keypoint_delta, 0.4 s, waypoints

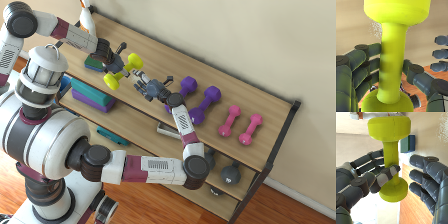R -32 1367 1045, -69 22 69, 27 96 -3, 49, tips 0 -34 145, 23 33 146, 0 33 146, -23 33 146. L -101 1383 1088, 34 90 26, 72 -8 -69, 24, tips 0 20 145, 23 -22 147, 0 -21 147, -23 -19 147. Camera 1877, 6 84 54, 100 -7 0

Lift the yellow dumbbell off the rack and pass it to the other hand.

R458512537502506499499492500t500506499i500498500m500498500r500498500 L499496499489501511510499490t500472487i500519493m500520493r500516494
